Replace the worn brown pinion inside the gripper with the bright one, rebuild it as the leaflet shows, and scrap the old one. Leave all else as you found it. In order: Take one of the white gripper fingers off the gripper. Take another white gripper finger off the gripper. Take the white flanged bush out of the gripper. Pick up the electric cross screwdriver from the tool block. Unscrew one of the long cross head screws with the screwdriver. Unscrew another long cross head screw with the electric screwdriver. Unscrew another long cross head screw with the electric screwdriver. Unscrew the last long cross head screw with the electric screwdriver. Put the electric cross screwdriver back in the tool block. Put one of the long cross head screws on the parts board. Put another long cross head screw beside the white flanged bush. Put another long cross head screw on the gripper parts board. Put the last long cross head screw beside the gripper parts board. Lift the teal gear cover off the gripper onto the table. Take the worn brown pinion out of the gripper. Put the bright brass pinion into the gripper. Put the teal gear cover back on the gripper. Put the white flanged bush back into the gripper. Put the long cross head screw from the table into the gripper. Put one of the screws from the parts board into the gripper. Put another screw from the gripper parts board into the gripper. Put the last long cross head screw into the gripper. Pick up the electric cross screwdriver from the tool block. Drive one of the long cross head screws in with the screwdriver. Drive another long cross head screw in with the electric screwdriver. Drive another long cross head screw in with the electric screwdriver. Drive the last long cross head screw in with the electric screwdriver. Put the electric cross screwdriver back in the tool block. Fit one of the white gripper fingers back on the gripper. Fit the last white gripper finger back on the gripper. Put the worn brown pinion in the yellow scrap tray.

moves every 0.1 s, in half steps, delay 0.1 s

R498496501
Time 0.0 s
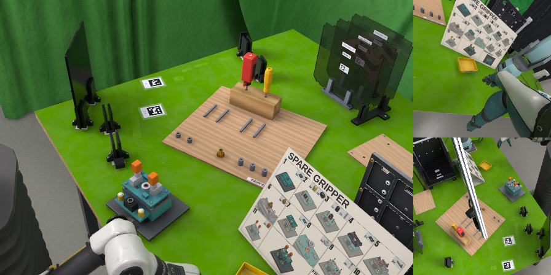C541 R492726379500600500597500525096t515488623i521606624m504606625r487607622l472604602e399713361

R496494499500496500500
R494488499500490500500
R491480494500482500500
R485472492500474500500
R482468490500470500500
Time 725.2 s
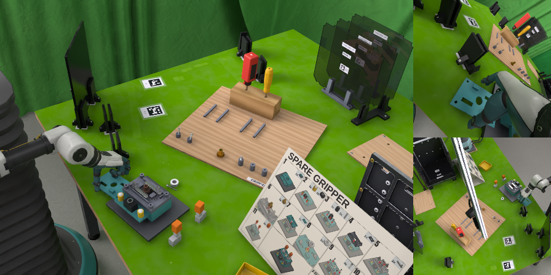C541 R431762501506600493567501574095t515491624i523600626m506602625r490540566l479539560e345703446

hold
hold
hold
R504480502502500501500t500514501i500492499m500488500
R509458500505500503500
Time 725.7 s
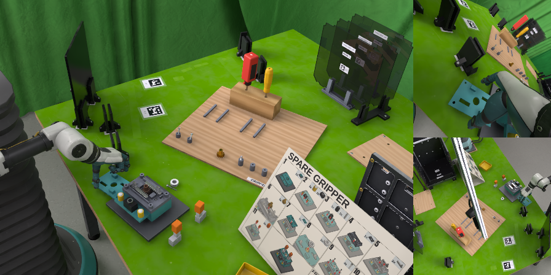C541 R431759501506600492567501574095t515491624i523600626m506602625r490540566l479539560e345702445

R514436494508500506500t500512500i501492499m500488500
R517424488508500506500t500509499i501491499m500488500
R526424484508498506500t500510500i500488500m500488500
R537432476506498505500t500512500i500488500m500488500
R550448467503496504500t500511500i500488500m500488500
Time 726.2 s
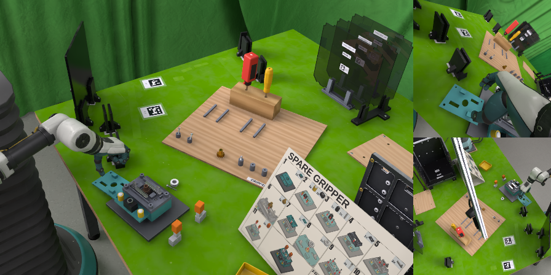C541 R434744499502600499567499574059t515510624i524584625m506582625r490540566l479539560e355698432

R560462460501496503500t500509500i500490500m500495500
R567478455500494500500t500502500i500495500m500495500
R569492451500494500500t500503500i500497500
R568500449500492500500t500502499i500498499m500497499
R565500449500494500500t501512498i499493499m500494498r500500498l500501498
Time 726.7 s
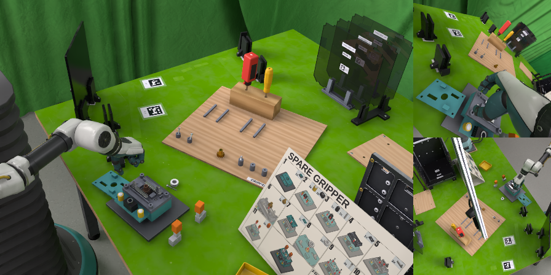C541 R449736488500600500564500577036t515521625i524572625m506571626r490540566l479539560e381677410

R553498461500496500500t500503500i500498500m500498500r500501500l500501500
R538498472498496499500t501508498i500496499m500496499r500500498l500500498
R520498486t499495501i500503501m500503501r500500501l500500501
hold
Rm500504501
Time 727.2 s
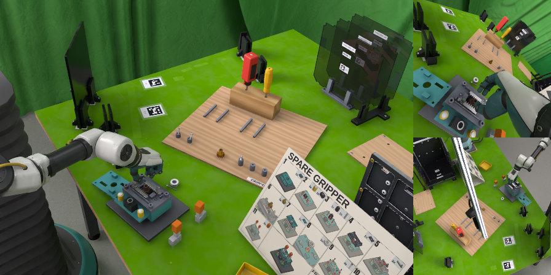C541 R462737478500600500560500580023t516529623i523567624m506567624r490540565l478539558e392664406

hold
Rt500499500
hold
hold
R498500504
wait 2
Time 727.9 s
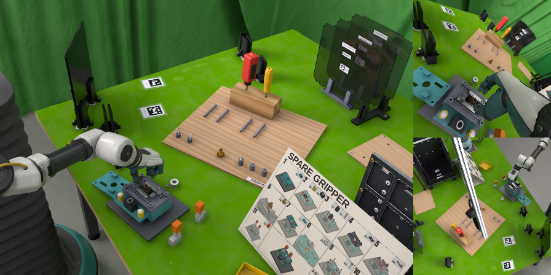C541 R462737478500600500560500580032t515523624i523570626m506570625r490540566l478539559e392664406

hold
R499502502t500504500i500497500m500498500
R499508502t501513497i500493498m500494498r500500498l501500498
R500516500t501505499i500496499m500497499r499500500l501500500
R499520502t501513497i499493498m500493498r500500498l500500498
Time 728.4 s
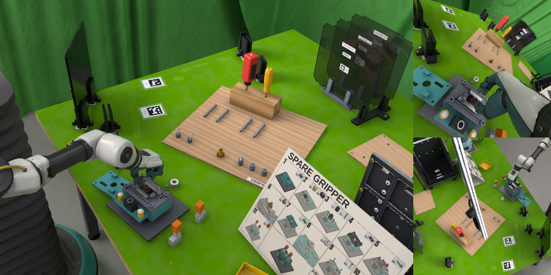C541 R461739478500600500560500580020t515531623i523565625m506567624r490540565l479539559e391666407

R499520502t499494502i500503501m500501501r500500501l500500501
R498514504t499494502
hold
hold
hold
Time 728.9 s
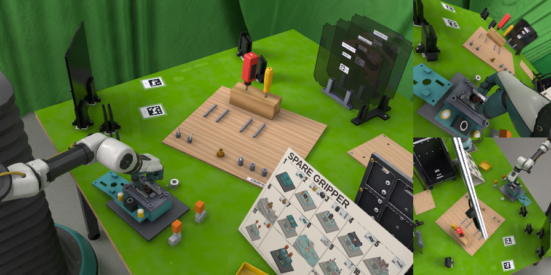C541 R461743478500600500560500580025t515527625i523567625m506567625r490540566l479539559e388672410

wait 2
R499500502
R499502502
R499504502
R499504502
R499504502
hold
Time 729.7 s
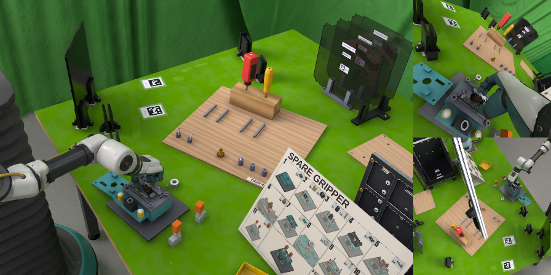C541 R461744478500600499560500580025t515527625i523567625m506567625r490540566l479539559e387673411

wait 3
R500498500t500506500i500495500m500496500
R501498498
Rt500506500i500495500m500496500
Rt500505500i500495500m500496500
R499498502t500505500i500495500m500496500
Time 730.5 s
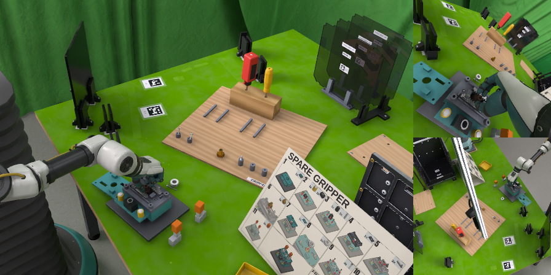C541 R462744478500600500560500580016t515532625i523562625m506563625r490540566l479539559e387673411

Rt500505500i500495500m500496500
Rt500501500i500495500m500496501
Ri500500499m500496500
Rt500504499i500498499m500500499
Rt501511496i499496498m500498498r500500499l500500499
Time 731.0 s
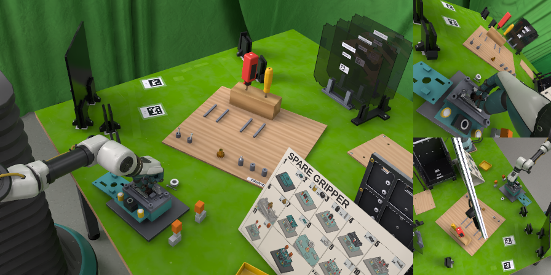C541 R462744478500600500560500580008t515535625i524557626m506558626r490540566l479539559e387673411

Rt502517494i499492498m500496497r500500497l500500497
Rt502514496l501500497
Rm500495498r500500497
Rr500500497l501501498
Rt502513495m499495498l500500498
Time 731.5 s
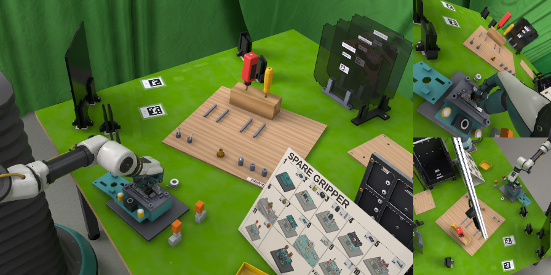C541 R462744477500600500560500580005t515538624i524557626m507558624r490540563l479539557e387673411

Rr500500497l500500498
Rt502514495i498492497m499494498l500500498
Rr500501497l500501498
Rm500495498l500501498
Rt502515495r500501498l500501498
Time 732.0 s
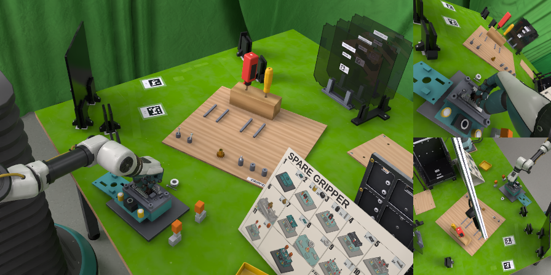C541 R462744477500600500560500580004t515538624i524557626m506557625r490540559l479540553e387673411

Ri498491497r500501498
Rl500501499
R499496502t503516494m500495497r500501499
R499494502r499502499
R499492502m500494497
R499490502t503516494i497490496
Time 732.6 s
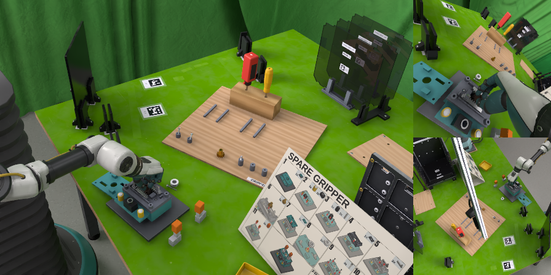C541 R461744477500600500560500580004t515538624i525557626m506557624r490542556l478542551e387673410

R501490503
R501490503
R501490503
R499490502
hold
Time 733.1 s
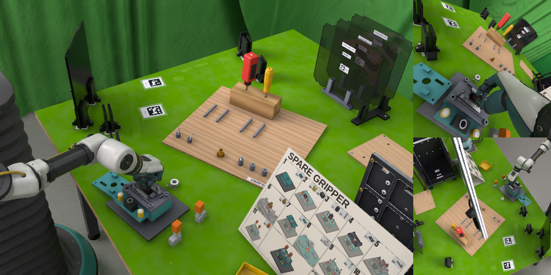C541 R462742477500600500560500580004t515538624i524557626m506557624r490543556l478542551e389671409

hold
hold
R499494502
R499490502
R497488501
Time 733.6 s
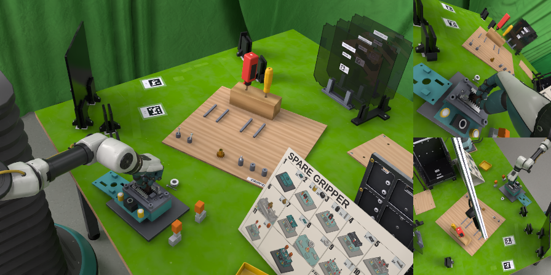C541 R462742477500600500560500580004t515538624i524557626m506557624r490543556l478542551e389670409

R496486503
R499482502
R502480501
R502476501
R499472502
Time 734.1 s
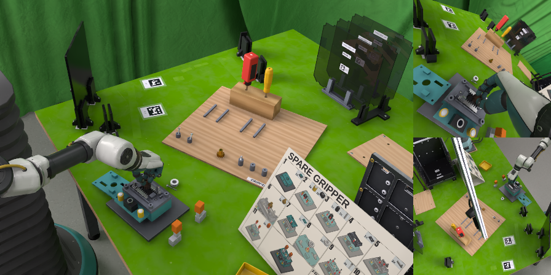C541 R462738477501600500560500580004t515538624i524557626m506557624r490543556l478542551e391665406

R497470501
R497472501
R499476502
R500482504
R500488504
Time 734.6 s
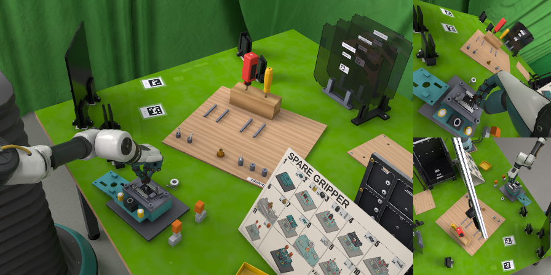C541 R462732477501600499560500580004t515538624i524557626m506557624r490543556l478542551e398651403

hold
hold
hold
hold
R516494508500504500500
R538492514500506500500
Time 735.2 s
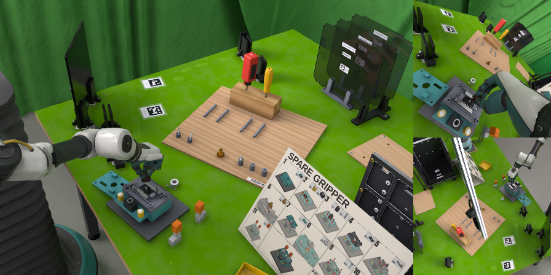C541 R462731477500600499561500580004t515538624i524557626m506557624r490543556l478542551e400648403

R559490525501508498500
R573490529500510500500
R579490534500512500500
R581490540500512500500
R583494541498512499500
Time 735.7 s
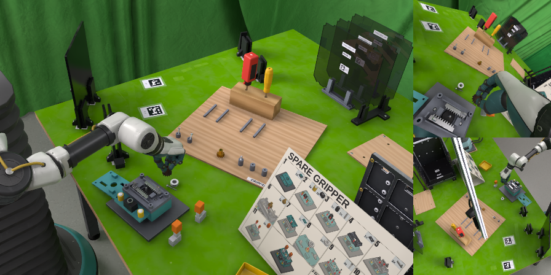C541 R479729484500600500567500574004t515538624i524557626m506557624r490543556l478542551e397673417

R584498541499514497500
R582502538499514497500
R579504534499514497500
R577502533498514499500
R574502534498514499500i498489495
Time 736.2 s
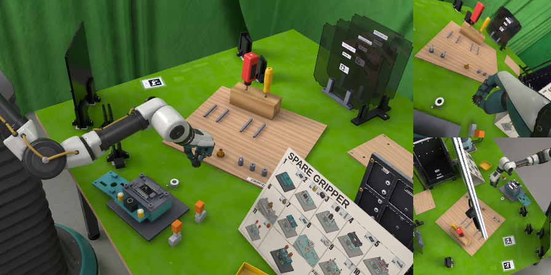C541 R500730494500600500575500566004t515539624i524557626m506557624r490543556l478542551e407687446

R560502532499512497500
R542502523499510497500
R521500508
hold
hold
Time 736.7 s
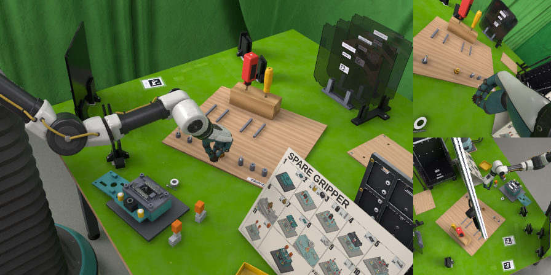C541 R512732500499600500580501560003t514538624i524556625m506557624r490543556l478542551e416683465

hold
hold
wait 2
R496494498
R495494497
hold
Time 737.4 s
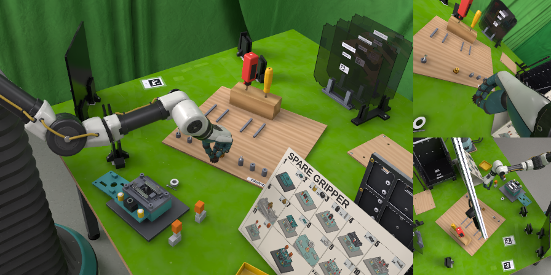C541 R512732500500600500580500560003t514538624i524556625m506557624r490543556l478542551e416683464

hold
hold
R497496501
R497506501e503506499
R498520499t504516494i497490496e503520499
R498536499e503536499
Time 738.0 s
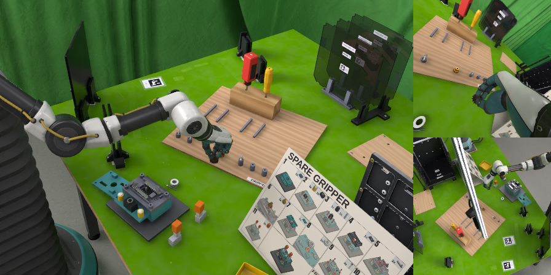C541 R512733499500600500580500560003t514538624i524556625m506557624r490543556l478542551e416684464

R497546501e503546499
R497556501e502550501
R497548501e501548498
R497540501e502546496
R496536500e503546495
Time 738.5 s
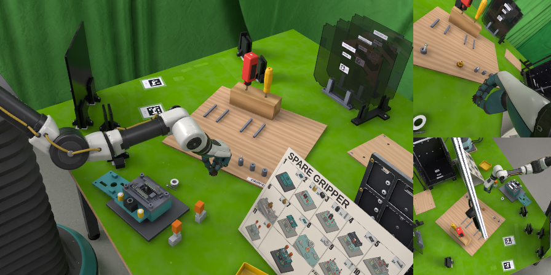C541 R512747499500600500580500560004t515538624i524556625m506557624r490543556l478542551e416695465

R496538500e503546495
R498538499e504544495
R498538499e504544495
R497532501e503544495
R497522501e504544491
